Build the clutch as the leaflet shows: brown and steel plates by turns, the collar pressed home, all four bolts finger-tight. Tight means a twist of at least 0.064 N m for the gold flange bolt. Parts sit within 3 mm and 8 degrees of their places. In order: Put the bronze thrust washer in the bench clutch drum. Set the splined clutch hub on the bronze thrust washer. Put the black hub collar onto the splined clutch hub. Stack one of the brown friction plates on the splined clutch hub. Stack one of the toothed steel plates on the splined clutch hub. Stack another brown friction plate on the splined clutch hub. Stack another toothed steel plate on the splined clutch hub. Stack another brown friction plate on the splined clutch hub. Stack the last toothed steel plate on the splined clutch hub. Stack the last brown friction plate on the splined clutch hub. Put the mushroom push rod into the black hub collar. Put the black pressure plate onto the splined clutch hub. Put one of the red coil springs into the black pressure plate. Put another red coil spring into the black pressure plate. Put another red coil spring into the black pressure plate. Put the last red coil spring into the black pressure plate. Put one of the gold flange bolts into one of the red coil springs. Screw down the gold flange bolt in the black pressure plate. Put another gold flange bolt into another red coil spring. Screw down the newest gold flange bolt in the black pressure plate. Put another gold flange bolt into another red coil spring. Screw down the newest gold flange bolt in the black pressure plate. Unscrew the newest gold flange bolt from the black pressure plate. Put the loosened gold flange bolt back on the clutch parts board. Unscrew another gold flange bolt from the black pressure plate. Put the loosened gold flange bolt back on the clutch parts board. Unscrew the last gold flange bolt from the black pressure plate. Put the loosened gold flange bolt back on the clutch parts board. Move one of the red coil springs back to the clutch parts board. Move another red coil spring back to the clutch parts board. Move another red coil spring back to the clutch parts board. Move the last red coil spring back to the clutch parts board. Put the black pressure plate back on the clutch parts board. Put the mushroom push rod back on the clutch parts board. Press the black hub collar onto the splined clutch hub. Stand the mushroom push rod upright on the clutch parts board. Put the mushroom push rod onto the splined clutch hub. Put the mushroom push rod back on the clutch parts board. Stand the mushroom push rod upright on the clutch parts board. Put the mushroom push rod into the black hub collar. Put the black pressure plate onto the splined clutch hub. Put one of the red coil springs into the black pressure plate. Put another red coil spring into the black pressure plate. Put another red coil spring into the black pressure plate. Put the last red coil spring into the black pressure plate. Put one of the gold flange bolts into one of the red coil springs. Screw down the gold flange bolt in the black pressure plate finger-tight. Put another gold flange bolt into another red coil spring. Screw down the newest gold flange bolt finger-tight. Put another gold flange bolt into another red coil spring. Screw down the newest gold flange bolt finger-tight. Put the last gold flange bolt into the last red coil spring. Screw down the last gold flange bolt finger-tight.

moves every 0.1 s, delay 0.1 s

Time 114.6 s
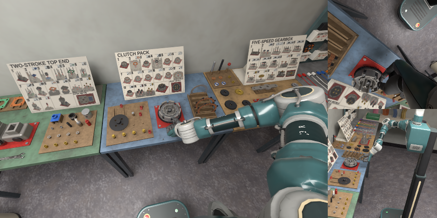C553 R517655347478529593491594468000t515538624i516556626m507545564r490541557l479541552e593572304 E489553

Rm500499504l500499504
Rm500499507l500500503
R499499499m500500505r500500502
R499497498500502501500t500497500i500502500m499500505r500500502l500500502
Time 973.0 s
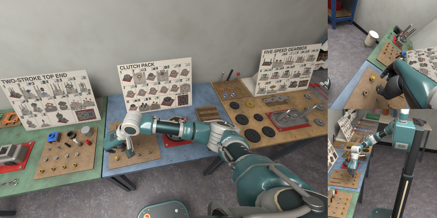C553 R447660306501600500402501482013t515527624i515567625m507543574r490540566l479539560e549612301 E489553

hold
R500500499501500500500
R500500499
hold
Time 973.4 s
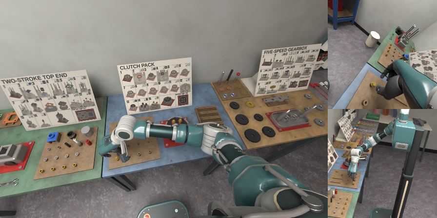C553 R444662305500600500402500482013t515527624i515567625m507543574r490540566l479539560e548612300 E489553

R499502499
R500513498
R500523498
R499523498
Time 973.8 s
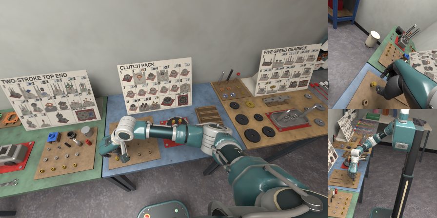C553 R444666305500600500402501482013t515527624i515567625m507543574r490540566l479539560e548614299 E489553

R499517499
R499509499
R500503499
hold
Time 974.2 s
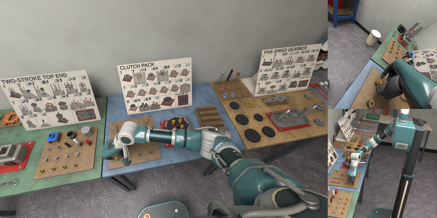C553 R444671305500600500402500482013t515527624i515567625m507543574r490540566l479539560e547615297 E489553

hold
Rt500502500i500497500
R499499499499500500500t500505500i500495500
Ri500495500
Rt500504500i501494500
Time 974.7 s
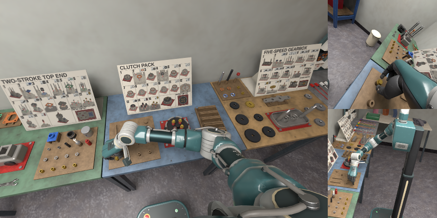C553 R444671305500600500402500482008t515530624i515563626m507543574r490540566l479539560e547615297 E489553

Rt500504500i501494500
Rt500504500i501494500
Rt500504500i501494500
Rt500503499i500496498l500500499
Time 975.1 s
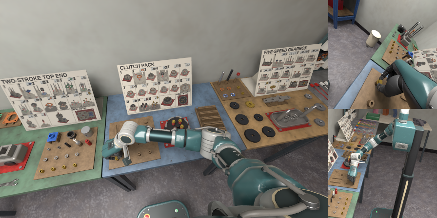C553 R444671305500600500402500482002t515534624i516558626m507543574r490540566l479539560e547615297 E489553

Rt501506498i501493497m500500497r500500497l501500498
R500501499l501500497
R500499499t500508498i501492498m500500497r500500497
R501490499m500500497r500500497l501500497
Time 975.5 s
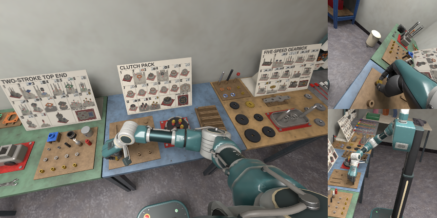C553 R444671305500600500402500482001t515534624i516557625m507544571r490540564l479539557e547615297 E489553

R504480501501498500500m500500497r500500497
R516474507501493500500
R529474514500488500500t501507498m500500497r500501498l500501498
R539479519499484500500
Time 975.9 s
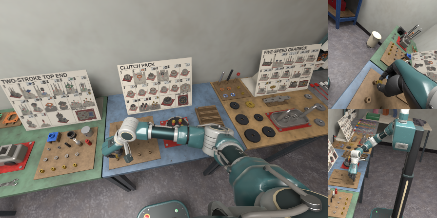C553 R448664306500600501403500477001t514534624i516557626m507544569r490540561l479539555e551612300 E489553

R544485520499482500500
R545487520500481499500m500501499r500501499l500501499
R545488521500480499500
R545488521499480499500
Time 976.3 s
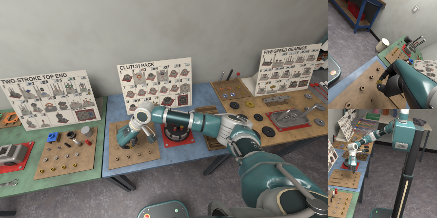C553 R468656315500600501413500450001t515534624i516557626m507544566r490541559l479540553e565602305 E489553

R546488521499481500500r499501499
R546488521500481500500
R546488522500480499500
R545488522499480499500
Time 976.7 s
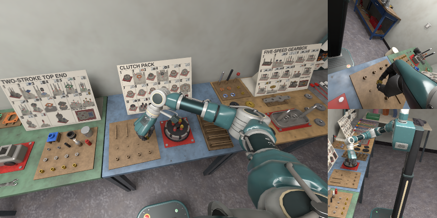C553 R488651325499600501431500428002t515534624i516557626m507545566r490542558l479541553e573596306 E489553

R545489521499481499500e511482506
R545491521500481499500
R544495520500482499500
R536504516500485499500
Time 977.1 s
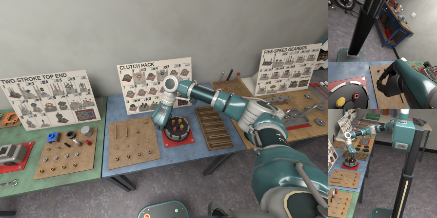C553 R508647334499600500454500411002t515534624i516557626m507545566r490542558l479541553e578589307 E489553

R526510512500488499500
R514509506
R504503501500498499500
hold
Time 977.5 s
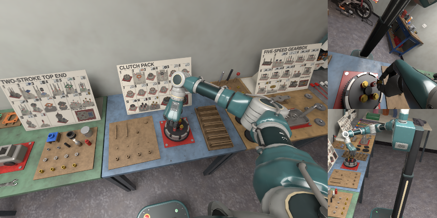C553 R517650338499600500466499406002t515534624i516557626m507545566r490542558l479541553e578588307 E489553

hold
R499500499
R499502499499500500500
R499504499t502508498
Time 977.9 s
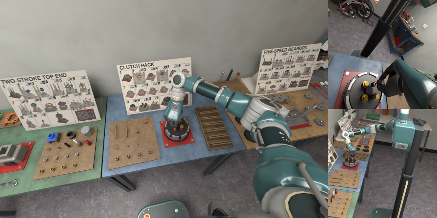C553 R517650338500600500467500406002t515534624i516557626m507545566r490542558l479541553e577589307 E489553

R499504498498500501500
R499504498
R500504499499500501500
R499505499
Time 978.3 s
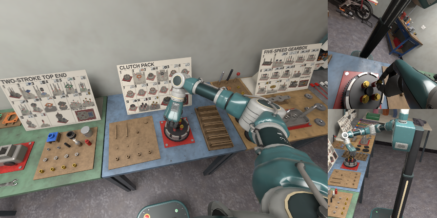C553 R517652338498600497467497406002t515534624i516557626m507545566r490542558l479541553e577590307 E489553

R499504499
R499504499
R499504499
R499505499
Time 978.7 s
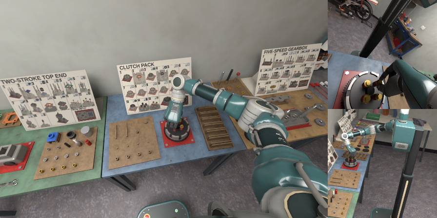C553 R517654338498600497467496406002t515534624i516557626m507545566r490542558l479541553e576591307 E489553

R500505499
R499504498
R499499499
hold
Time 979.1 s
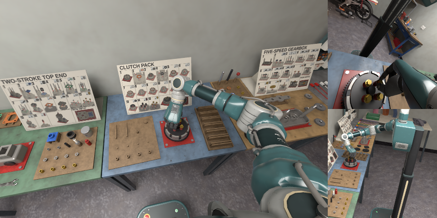C553 R517655338498600497467496406001t515534624i516557626m507545566r490542558l479541553e576591307 E489553

hold
hold
hold
hold
R499500498502511499500
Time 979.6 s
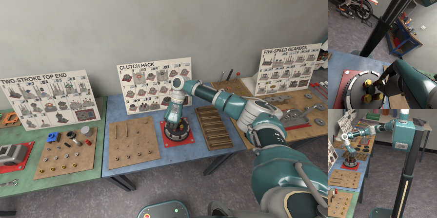C553 R517655338498600497467496406001t516534624i516557626m507545566r490542558l479541553e576591307 E489553

R499500498503524498500
R499500499502538498500
R499500500501549499500
R499500500501554500500e539498471
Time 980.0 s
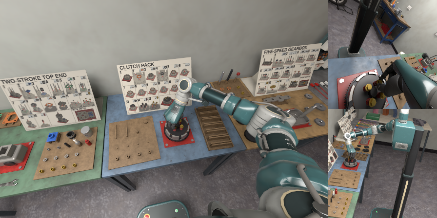C553 R517655338501600500431500428002t515534625i516557626m507545566r490542558l479541553e583592302 E489553

R499500500501554501500
R499500500501552501500
R499500500501550501500
R499500500501548501500e519506473
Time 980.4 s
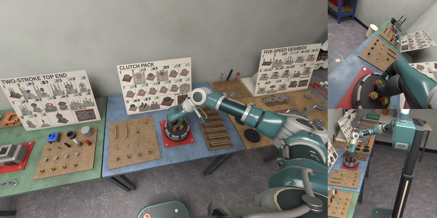C553 R517655339501600500400501507002t516534625i516557626m507545566r490542558l479541553e600590288 E489553

R499500500500546501500e509522469
R498500499500546501500e498537464
R498500499501549500500e486547462
R500500500501553500500
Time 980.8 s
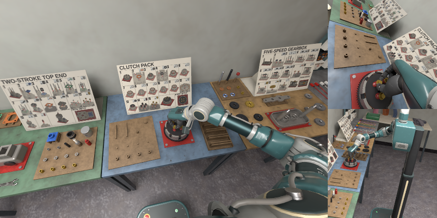C553 R516655339500600500428500569002t515534625i516556626m507545566r490542558l479541553e599604274 E489553

R500500500500555500500e467545474
R500500500500556500500
R500500499500556499500
R500500499500556499500
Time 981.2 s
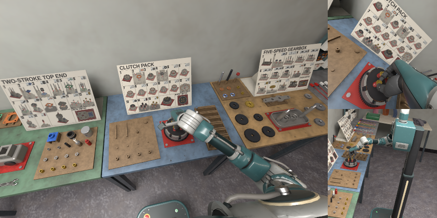C553 R517655340499600500501500600002t515534625i516556626m507545566r490542558l479541553e582623265 E489553

R499500499500556499500e438528502
R499500498499549499500
R499500498499528498500
hold
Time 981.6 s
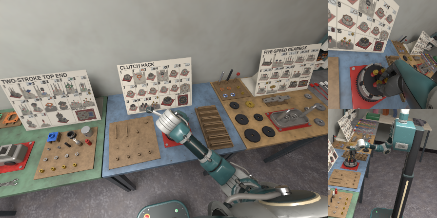C553 R518655339499600500562500579002t514534625i516556626m507545566r490542558l479541553e562631265 E489553

R499499498
hold
Rt501506499i501496499
R498499498500497500500t500501500i500499500
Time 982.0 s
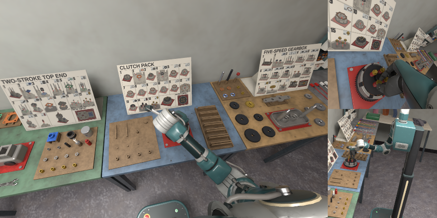C553 R518655339500600500562500578002t515533625i516556626m507545566r490542558l479541553e561631266 E489553

R499499497500488500500t500499500i500501500
R500500498500468500500t500498500
R500499499500451500500t500498499i500501499e558478499
R499499498500444500500t500497500i500502500
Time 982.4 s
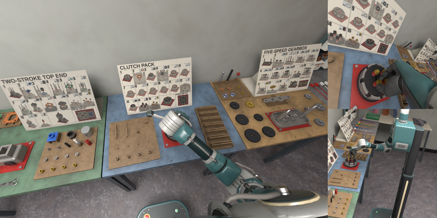C553 R518655339501600500524500597005t515531625i516558626m507545566r490542558l479541553e576627265 E489553

R498499498499442500500t500495500i499507500m500500502r500500502l500500502
R498499498499441500500t500497500i499507499m500501503r500498503l500498503
R498499499500443501500t500499500m499499506r501497504l501498503
R499498499500448502500t500501500i500501500r500498503l501499503e532455523
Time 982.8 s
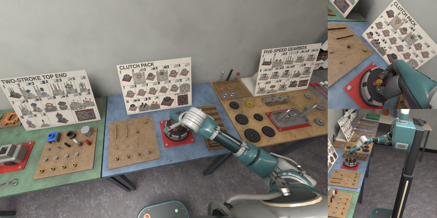C553 R517655339502600499442501582012t515528625i515565625m507545569r490540561l479539556e597609270 E489553

R499498499500452501500m500499504r500500502e520459527
R499499499500454501500t500501500i500498500m500500502r500500502l500500502e511460532
R500499500499454501500m500500502r500500502l500500502e502467533
R501499501499454501500r500500502
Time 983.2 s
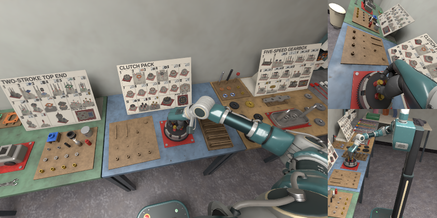C553 R517655338501600500406501534010t515529625i515565625m506544573r490539564l479539558e602597279 E489553

R500499499499450500500r500501501l500500501
R498499498499446500500r500501501
R498498499499444500500
R498499499499443500500
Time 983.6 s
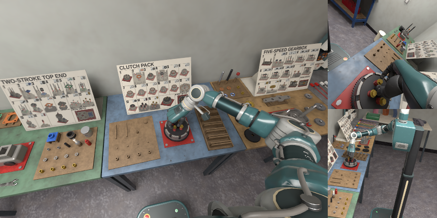C553 R517655338501600500408501460010t515529625i515564625m506544574r490540566l479539559e594594291 E489553

R499499499499442500500e458496533
R499498498499442499500
R499498499500442499500
R499499499500442499500e464483526
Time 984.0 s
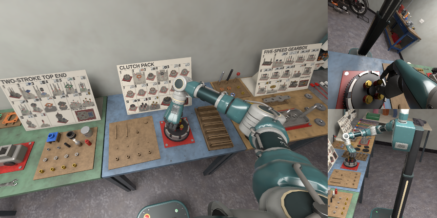C553 R517655338499600500469500405010t515529625i515564625m506544574r490540566l479539559e578593304 E489553

R499500499500442498500e469467529
R500499500500447498500e474464525
R500499499500468498500
R500499499
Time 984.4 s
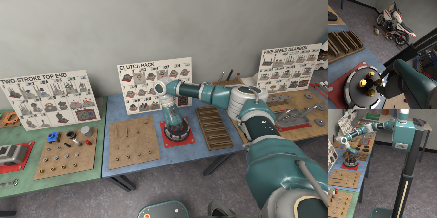C553 R518656338500600500548500412010t515529625i515564625m506544574r490540566l479539559e565581316 E489553

hold
R500499499500500500500
hold
Rt500505500i500497500
R499499499500501500500t500506499i500496500
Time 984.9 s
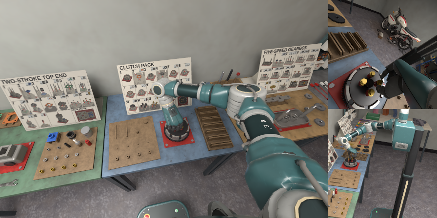C553 R518656338500600500549500413010t515529625i515564625m506544574r490540566l479539559e564581316 E489553

R499499499500503500500t500506499i500496500
R499500499500505500500t500505500i500495500
R499500498500509500500t500499500i500495500
R499500498500519500500i500497500e506501498
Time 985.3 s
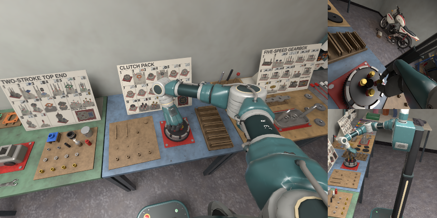C553 R518655338500600500544500410002t515535625i516559626m506544574r490540566l479539559e565582316 E489553

R499500499500530500500t501505498i501497498
R499500500500542500500t501511497i501494497m500500497r500500498l500501498
R499500499501550501500t502514496i502490496r500500497l501500497e529505487
R499499499501554501500t501512497m500500497r500500497l501501497
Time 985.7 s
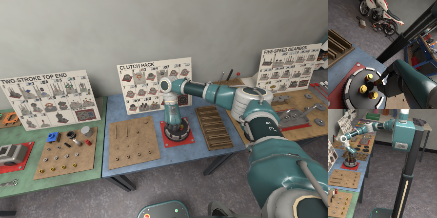C553 R517656338500600500494500400001t515535624i516558625m506544573r490540565l478539558e574583312 E489553

R499499499500554501500m500500497r500500497l501501498
R499500499500554501500t502510497m500500497r500500497l500500498e540501476
R498500499501554500500m500500497r500500497l500500498
R498500499501555500500
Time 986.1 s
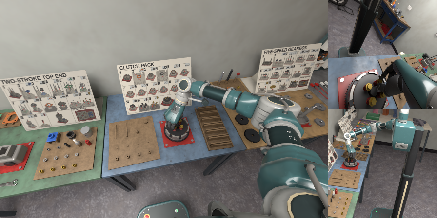C553 R517655338500600499431500428000t514536624i516558625m506544569r490540561l479540555e585584305 E489553

R499500499501553501500m500500497r500501497l500501498
R499499499501547501500e528491478
R499500499501541501500
R499500499501538501500m500500497r500501498l500501498
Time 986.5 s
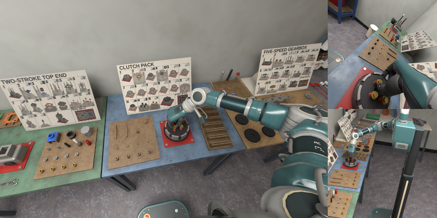C553 R517655339501600500400501504000t515535624i517558625m506544566r490541558l479541553e601581293 E489553

R498500498500536501500e511506483
R498500498500536501500e507520479
R498500498500538500500i501491497m500501499r499501499e502532475
R498499499500543500500e494545471
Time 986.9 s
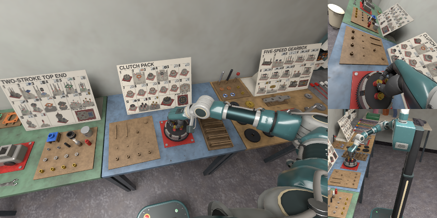C553 R517655339500600499416500555001t515535624i517557625m506544563r490542556l478542551e604588284 E489553

R498499499501549500500e485549473
R499499500501553500500
R499499500501554500500t503512496r500501500
R499499500500555499500
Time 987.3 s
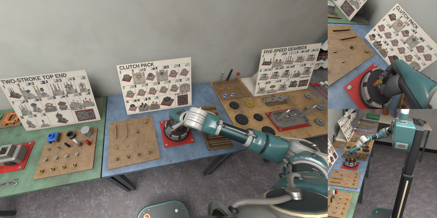C553 R517656339499600499473500596001t514535624i516558625m507545563r490542556l478542551e595607276 E489553

R499499499500556499500
R499500499500556499500e444534504
R499500499500552499500
R499499498500532499500
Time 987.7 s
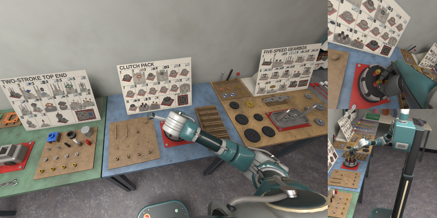C553 R517656339499600500551500586001t514535624i516558625m507545563r490543556l478542551e573622277 E489553

R499499498499512499500t504511497
hold
hold
R499499498500497499500t503509498i501493498
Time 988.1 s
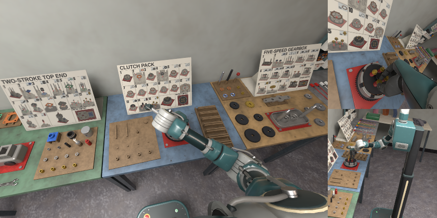C553 R518656339499600500567500574001t515535624i516558625m507545563r490543556l478542551e570624277 E489553

R499499498500491499500t500503499i500498499
R500499499500474499500t499499500i500501500
R500499499499457500500t499498500e548476498
R500499499499448500500t500498500i500502500
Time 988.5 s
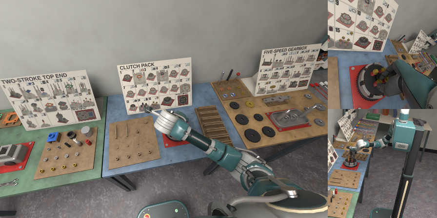C553 R518656339501600500544500590003t515534624i516559625m507545563r490543556l478542551e581619276 E489553

R500499499500446500500t500498500i500502500
R499499498500445500500t500498500i500503500
R498499498500446500500t500498499
R499499499499450501500i499502500m500498503r500498503l500499503e529458511
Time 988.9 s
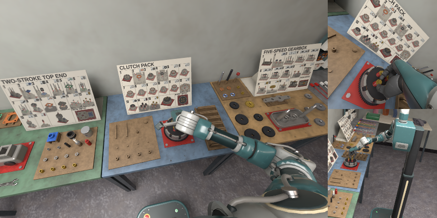C553 R517655339501600499476501597007t515531625i516561625m507545563r490543556l478542551e596607276 E489553

R500499499499455501500t500499500m500499504r500497504e520459516
R500499499499458501500i499501500m500499507r500498506l501498506
R500500499500460501500l500499503
R500500499500461501500l500500503
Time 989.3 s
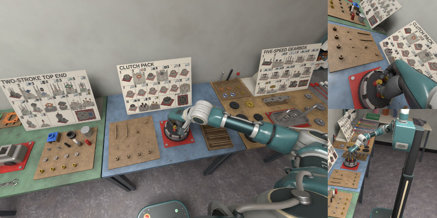C553 R517655338501600499416501554009t515530624i515564625m507543568r490540561l478540556e604589283 E489553

R500499499499460500500m500500502r500500502l500500502
R499499499499458500500m500500502r500500502
R498499499499456501500m500500502r500500502
R498499499499452500500m500500502r500500502l501500501
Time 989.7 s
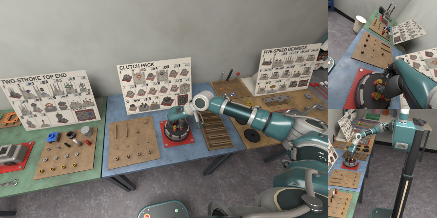C553 R517655339501600500400501497009t515530624i515564625m507543571r490540564l478540558e598589291 E489553

R499499498499448500500m500500502
R499499498499446500500
R499499498500445499500m499501501l500499501
R499499499500446499500e460493530
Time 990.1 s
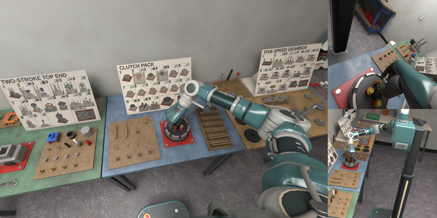C553 R517655338499600500430499428009t515530624i515564625m507543573r490540566l479540559e583591303 E489553

R500500499500446499500
R501500499500446498500m500500501
R500500498500446498500e466487520
R499500499500446498500e470476521
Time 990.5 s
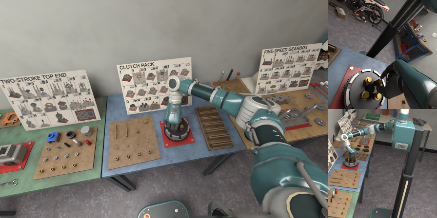C553 R517655338499600500503500400009t515530624i515564625m506544574r490540566l478539560e569586312 E489553

R500500500500453498500e477476517
R501499499500473499500
R500499499500491499500
hold
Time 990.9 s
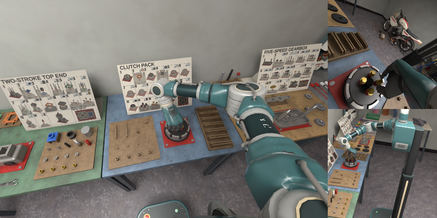C553 R518655338500600500554500416009t515530624i515564625m506544574r490540566l478539560e564580317 E489553

hold
R499500499500501500500t500504500i500496500
R500499499500503500500t501505500i501495500
R500499499501505500500t500505500
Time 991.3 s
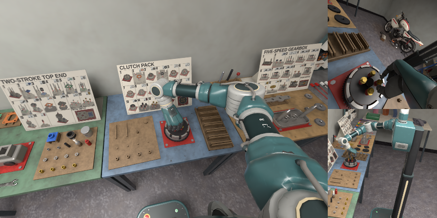C553 R518655338500600499554499416006t515532624i515562625m506544574r490540566l478539560e564580317 E489553

R500500498501508500500t500505500i500495500
R499500498500517500500t500501500i500495500
R499500499500529500500t500499500i500497500
R499500499500542500500t501506498i501496498m500500499l500500499e518504492
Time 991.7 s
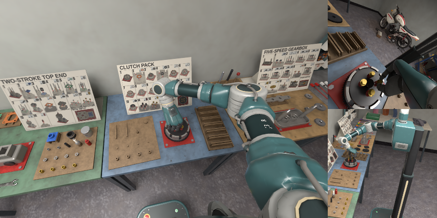C553 R518655338500600500541500409002t515534625i516558626m506544574r490540566l478539560e565581316 E489553

R499500499501551501500t501511497i501492497m500500497r500500498l501501498
R498500499501554501500t502514496i502489496r500500497l501501497
R498500499500555501500m500500497r500500497e537503481
R498500500500555501500m500500497r500500497l501500497
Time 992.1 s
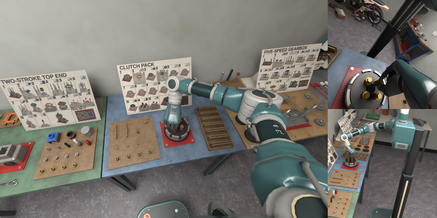C553 R517656338501600500473500404001t514535624i516558625m506544572r490540564l479539558e576584311 E489553

R498500500501555501500m500500497r500500497
R499500499501556501500m500500497r500500497l500500498
R499500499501555501500m500500497r500500497l500500498e537493472
R499500499501549501500
